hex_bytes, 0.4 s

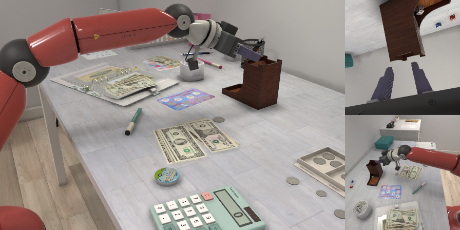R 199 242 855, 85 45 28, -31 0 95, 35. Camera 1145, -1 43 90, 100 2 0

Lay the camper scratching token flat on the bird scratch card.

9E75A147B8ABA3D8B98F4
